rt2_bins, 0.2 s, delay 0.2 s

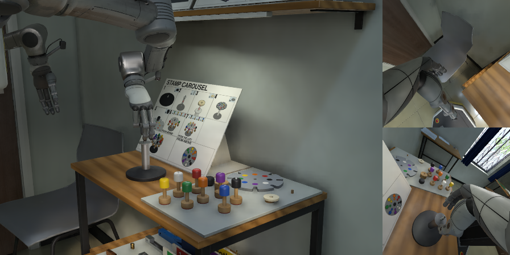R 543 37 938, 2 0 -100, -35 -94 -1, 50, tips 13 17 134, 25 84 135, 6 84 136, -11 43 71. L 390 373 1002, 9 -50 -86, -20 -86 47, 104, tips 9 10 133, 25 -112 135, 6 -113 135, -11 -113 131. Base. Camera -110 -1051 1238, 59 78 -22, 79 -61 -1

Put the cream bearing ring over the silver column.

0 139 92 125 128 105 143 132 128 128 128 128 128 128 128 128 128 128 128 128 128 128 128 128 128 128 0 128 128 128 128 128 128 128 128 128 128 128 128 128 128 128
